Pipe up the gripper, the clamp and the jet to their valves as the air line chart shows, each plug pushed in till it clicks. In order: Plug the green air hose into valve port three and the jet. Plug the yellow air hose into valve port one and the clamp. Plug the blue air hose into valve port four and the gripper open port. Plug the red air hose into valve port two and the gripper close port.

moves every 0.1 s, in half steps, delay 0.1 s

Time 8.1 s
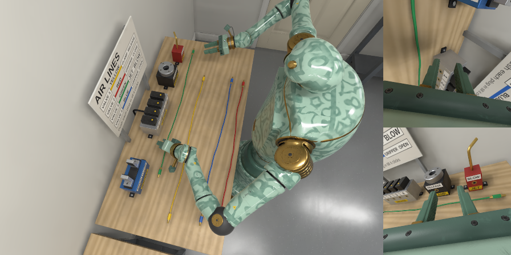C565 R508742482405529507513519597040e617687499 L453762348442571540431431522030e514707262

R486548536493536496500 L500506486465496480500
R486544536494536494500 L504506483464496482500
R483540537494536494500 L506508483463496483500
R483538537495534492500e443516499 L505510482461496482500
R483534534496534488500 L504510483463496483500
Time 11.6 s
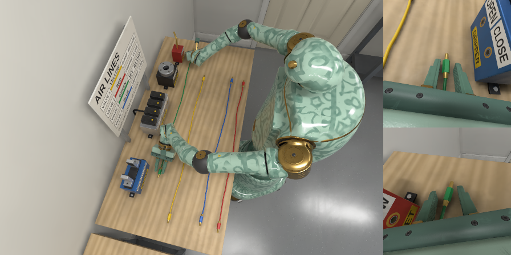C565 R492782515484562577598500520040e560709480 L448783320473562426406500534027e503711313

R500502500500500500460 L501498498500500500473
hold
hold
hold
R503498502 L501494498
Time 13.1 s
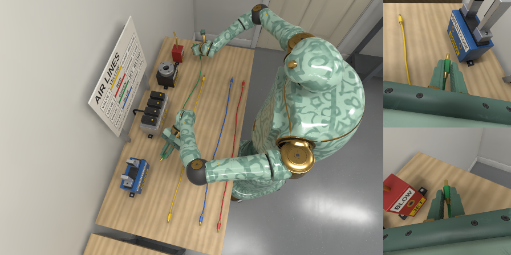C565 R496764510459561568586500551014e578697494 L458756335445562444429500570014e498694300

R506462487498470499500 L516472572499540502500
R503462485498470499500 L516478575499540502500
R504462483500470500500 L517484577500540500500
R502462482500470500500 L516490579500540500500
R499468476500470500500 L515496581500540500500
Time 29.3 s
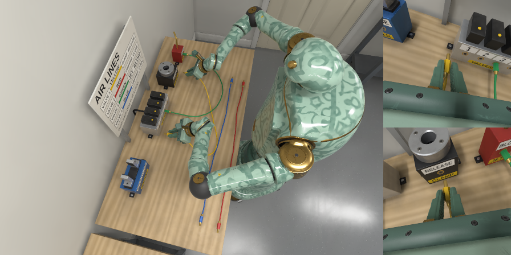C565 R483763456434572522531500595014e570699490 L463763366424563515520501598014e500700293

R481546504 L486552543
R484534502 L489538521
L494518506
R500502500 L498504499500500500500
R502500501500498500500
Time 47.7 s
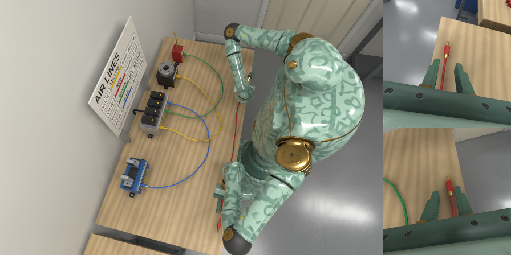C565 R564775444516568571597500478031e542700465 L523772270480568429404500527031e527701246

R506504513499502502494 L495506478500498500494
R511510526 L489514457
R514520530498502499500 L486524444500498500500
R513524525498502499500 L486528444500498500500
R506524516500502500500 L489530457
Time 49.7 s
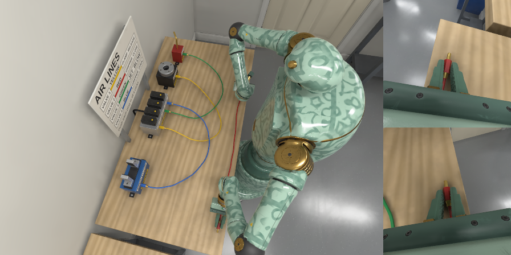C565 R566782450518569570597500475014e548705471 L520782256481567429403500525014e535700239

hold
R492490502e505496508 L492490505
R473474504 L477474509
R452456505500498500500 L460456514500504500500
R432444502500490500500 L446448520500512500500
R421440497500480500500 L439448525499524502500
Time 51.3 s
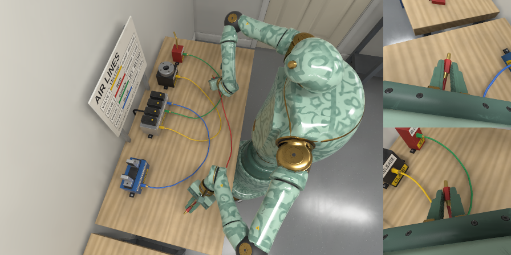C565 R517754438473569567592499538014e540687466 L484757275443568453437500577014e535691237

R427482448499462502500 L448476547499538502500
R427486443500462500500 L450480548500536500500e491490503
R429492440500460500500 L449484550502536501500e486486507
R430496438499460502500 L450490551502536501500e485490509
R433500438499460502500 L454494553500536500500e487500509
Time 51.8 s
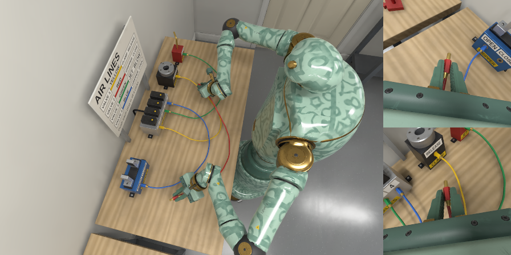C565 R498750424451569554574499568014e539696462 L470753287431567474465500594014e532689239

R435504434499460502500 L457500556500538500500e486502510
R437510431497460501500e496540476 L459506557502538501500
R440516430497460501500e495536475 L460514558502536501500
R442522432499460502500 L463522557500536500500
R443528430499460502500 L466532557500536500500
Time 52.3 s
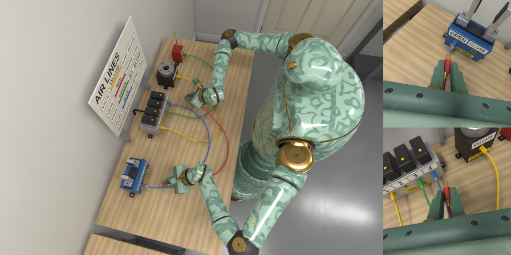C565 R481753407436569534546500589014e537703455 L458754302426567497497501600014e527690243

R445538426498462499500 L470542554501536498500
R447550430498470499500 L470554550501530498500
R451558440499482502500 L470564543500520500500
R458558454499490502500 L474564533500510500500
R468550472 L479554522503504499500
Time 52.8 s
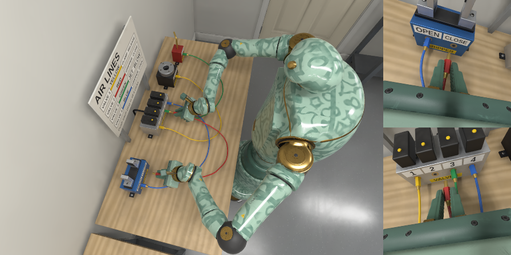C565 R466764390430569518524499597014e533708442 L449767314428567516522501598014e519696251

R480536490 L486536510
R492518497 L495518504
R501506498
hold
hold
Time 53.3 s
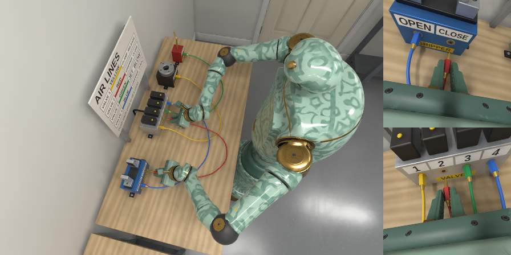C565 R462771388429569516522500597014e533710439 L447774316428567517523500597014e517699254

R491502503 L490498501
R478504505500502500500 L479498503
R473502504 L474498507
R478502505 L477498506e483492520
R483500504 L482498505e489494514
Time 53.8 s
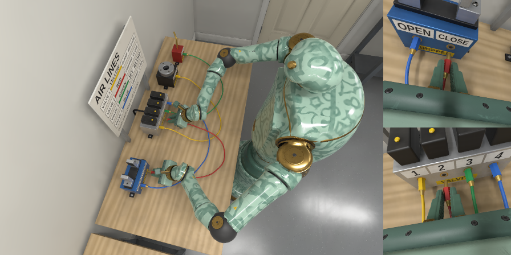C565 R458771389430569517523500597014e533710437 L442774317428567517523500597014e515698257

R488498504 L488498504
R488498504 L489500502
R485498505 L485498505
R482498505 L481498504
R478500508 L477498506
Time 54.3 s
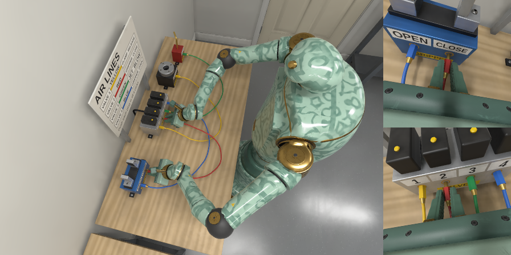C565 R454771389430569517523500597014e532709435 L439774318428568517523500597014e513698259

R473500509 L474498507
R475500510 L472498506
R476500508 L472498506
hold
R493500503 L484498502
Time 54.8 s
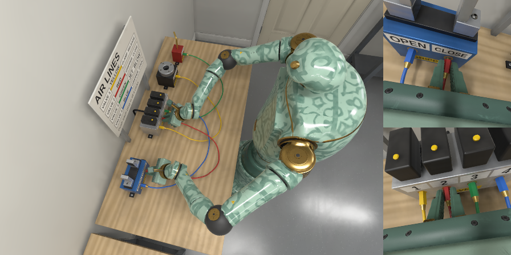C565 R452771390430570517523500597014e532709433 L437774319430569517523500597014e512697261

R502500501 L493498500
R507500500 L498498499
R510500499 L500498500
L500498500
hold
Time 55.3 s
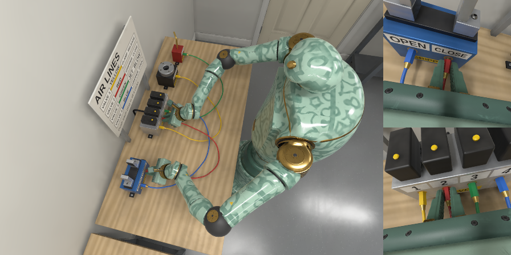C565 R452771390429568517523500597014e532709435 L437774319429568517523500597014e512697260

hold
L508498498
L515498495
L522498495
L530500493
hold
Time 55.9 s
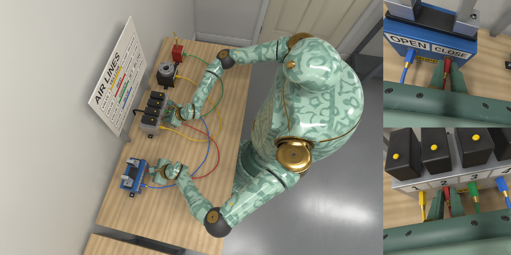C565 R452771390429568517523500597014e532709435 L439774318428567517523500597014e514698258

L511498498
L499498502
L493496503
L490496505
L488496504
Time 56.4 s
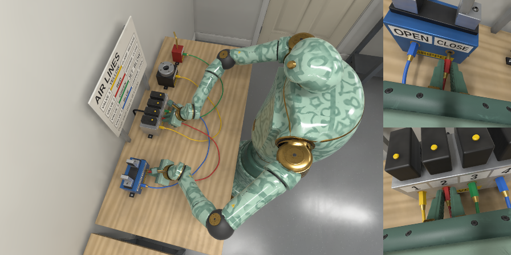C565 R452771390429568517523500597014e532709435 L440774318428567517523500597014e514698258

L483498504
L478498505
L472498506
L467496507
L467496507
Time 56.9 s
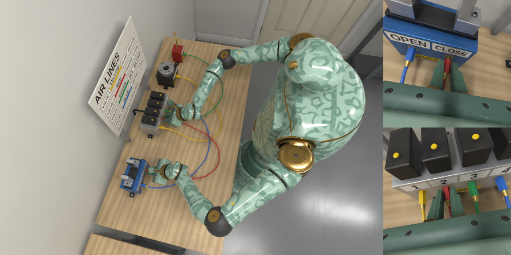C565 R453771390429568517523500597014e532710434 L438774318430569517523499597014e512697260

hold
L481498504
L490498501
L497498501
L499498502
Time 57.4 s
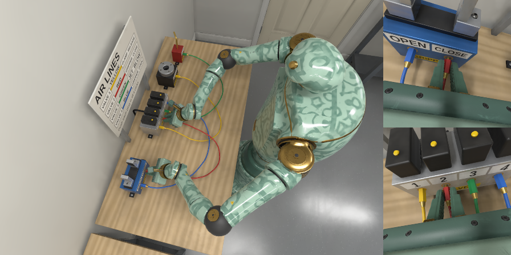C565 R453771390430569517523500597014e532709435 L437774318429569517523500597014e512698260

L499498502
hold
hold
R506500502 L507498500
R513500499 L514498497
R521500497 L522498495
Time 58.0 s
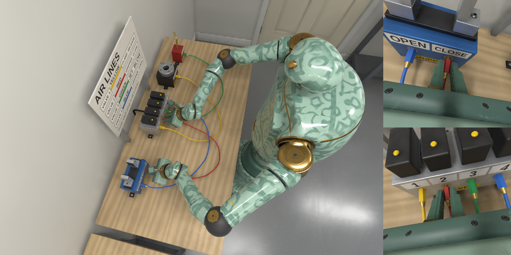C565 R454771390429569517523500597014e532710436 L437774319428568517523500597014e513698259

R527500496 L529498492
R521500497 L528500494
hold
R494500501 L496502502
R489500502 L489500502
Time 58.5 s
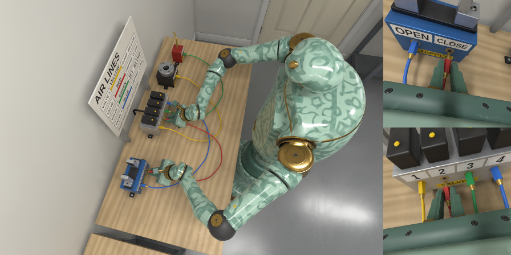C565 R457772389429569517523500597014e533710436 L441774317428567517523500597014e515698257

R488498504 L488498504
R485498505 L485498505
R482498505 L482498505
R476500508 L475498505
R473500509 L471498508
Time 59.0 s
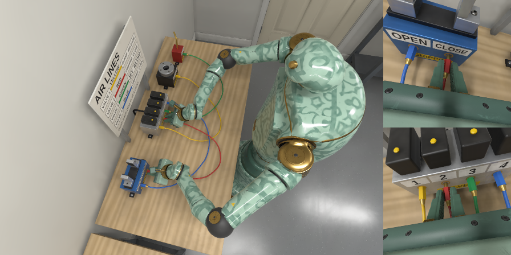C565 R454771390430569517523500597014e532710435 L438774318429568517523500597014e513698260

R473500509 L470498507
R473500509 L467498507
L471498505
R488500504 L476498504
R493500503 L483498504
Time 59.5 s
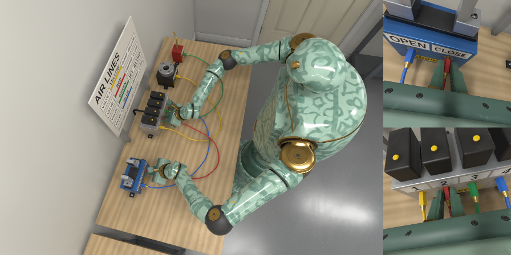C565 R452771390430570517523500597014e532709434 L437774319430569517523500597014e512698261

R496500502 L486498503
R498500503 L489498502
R498500503
hold
hold
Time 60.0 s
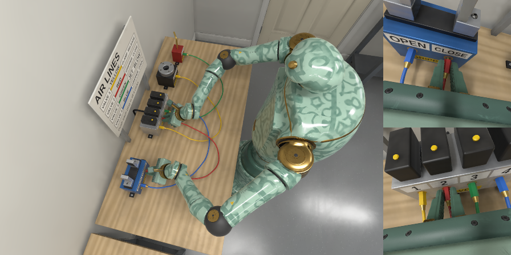C565 R452771390430569517523500597014e532710434 L437774319429569517523500597014e512698260

R499500502 L497498501
R501500503 L508498498
R503500502 L522498495
L536500492
R505500503 L545500489
R506500502 L537498491e511492483
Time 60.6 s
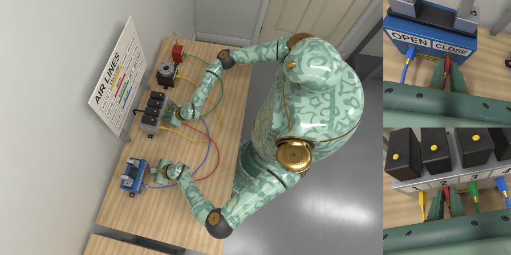C565 R452771390429569517523500597014e532710435 L442774317428567517523500597014e516699256

Re497494501 L525500495
L518500498
hold
hold
hold
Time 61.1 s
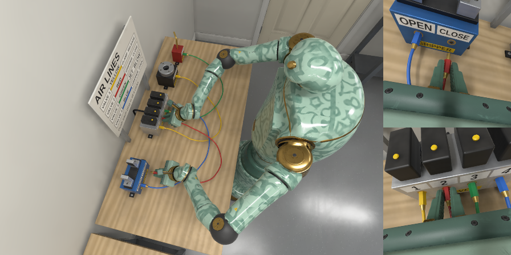C565 R452771390429568517523500597014e532709435 L446774316428567517523500597014e517698254

R506500502498500499517 L491496503
R504500500 L481494507
L477494509500502500500
L476498508
L481500504
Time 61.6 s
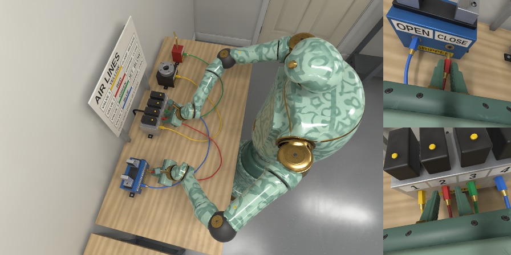C565 R452772390429569516523501597031e532709435 L442773318428567518524500597014e515697257

L488498504
L489498502
L486498503
L482498505
L477496506
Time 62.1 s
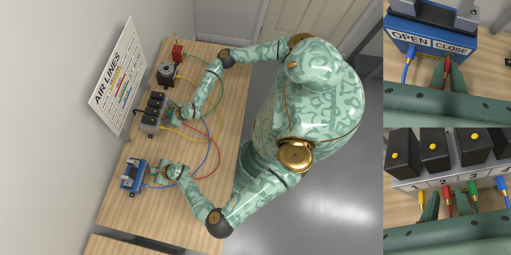C565 R452772390429569516523501597031e532709435 L439774318429568518524500597014e513697259

L470496509
L467496510
L469496508
hold
L485496505
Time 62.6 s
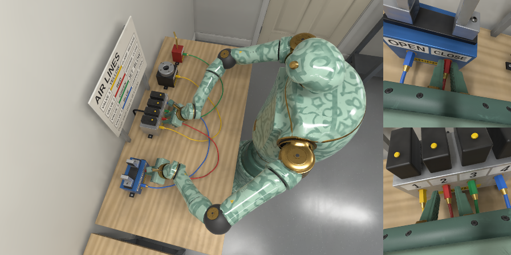C565 R453771390429569516523501597031e532709435 L436774319430569517523500597014e511697261

L492498502
L496498502
L499498502
L502498501
L504498500
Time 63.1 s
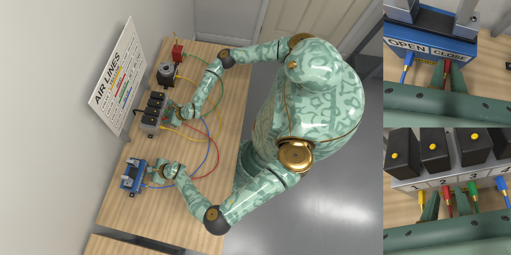C565 R452772390429569516523501597031e532709435 L436774319429568517523500597014e512697260

hold
hold
hold
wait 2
R503496499
hold
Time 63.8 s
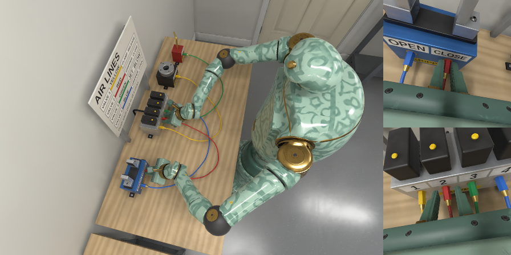C565 R452772390429569516523501597031e532709435 L436774319428568518524500597014e512698260

R503498499
hold
hold
L504496500500500500517
hold
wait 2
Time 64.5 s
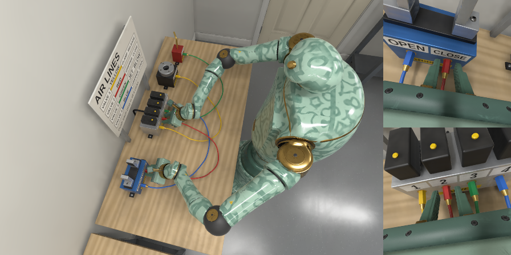C565 R453771390429569516523501597031e532709435 L436773319428568518524500597031e512697260

R508490498500500500520 L511492498500500500520
R525472495 L526474493
R541454491 L543454489
R555442488 L556442486
R565436485 L565436485499500502500
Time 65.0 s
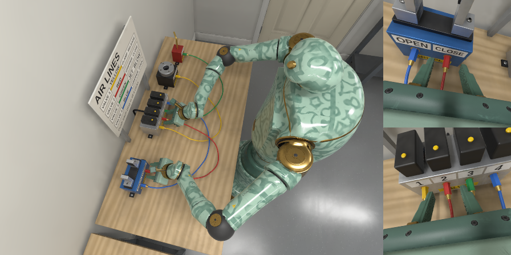C565 R459765388429569516523501597051e532706440 L443767317428568518524500597051e517693253

R570434483 L570434483
R570436483 L572434484
R567440484501502498500e495474508 L569440485
R559448486 L559450486
R548458488 L548460488
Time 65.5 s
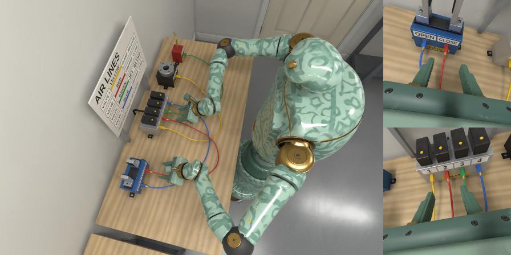C565 R476748384429569516523501597051e532700445 L460751313428567517524500597051e529688241

R530474493 L533474493
R516488498
L503498499
hold
hold
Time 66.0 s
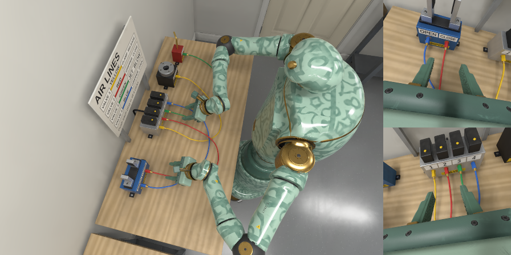C565 R482744383430569517523500597051e531699445 L466746312428567517523500597051e532687239

hold
hold
hold
hold
hold
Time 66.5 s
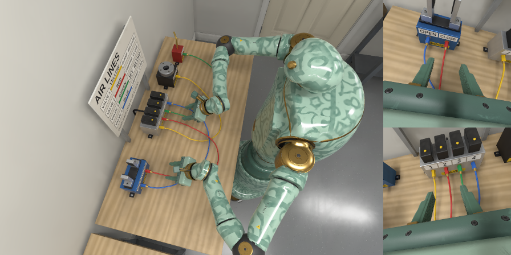C565 R482744383430569517523500597051e531699445 L466746312428567517523500597051e532687239

hold
hold
hold
hold
hold
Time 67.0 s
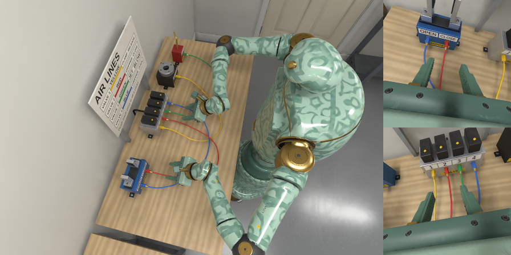C565 R482744383430569517523500597051e531699445 L466746312428567517523500597051e532687239

done
